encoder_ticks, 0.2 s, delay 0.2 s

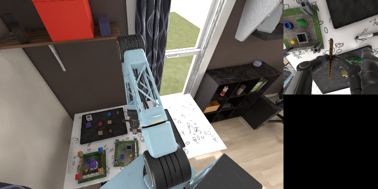R joints 20 57 1 129 22 -8 4, 476 -154 149, 1 -4 -100, 71 -71 4, 2, tips 0 -14 175, 30 105 172, 0 11 177, -30 95 176. Torso joints 724. Base. Camera 3 153 1167, 55 -43 -72, -62 -79 0
2276,2698,2062,3516,2300,1953,2090,2,0,-14,175,30,105,172,0,11,177,-30,95,176,724,0,0,2048

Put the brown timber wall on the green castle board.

2167,2692,2068,3542,2300,1928,2076,0,0,0,169,30,108,170,0,-11,166,-30,95,176,724,0,0,2048
